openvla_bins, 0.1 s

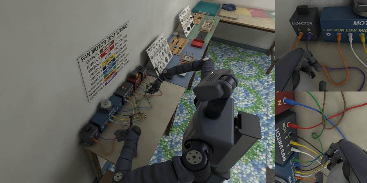R 66 -9 1461, -83 43 -34, 3 66 75, 11, tips 17 29 106, 17 65 108, 7 44 74, -10 41 66, -21 38 59. L -99 296 1242, 11 34 93, 99 -9 -8, 12, tips 17 -28 106, 18 -66 108, 6 -44 74, -10 -40 66, -21 -39 59. Camera 1166, 1 -71 -70

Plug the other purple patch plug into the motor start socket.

128 128 128 128 128 128 29 128 128 128 128 128 128 128 128 128 128 128 128 128 128 128 130 130 126 128 136 138 31 128 128 128 128 128 128 128 128 128 128 128 128 128 128 128
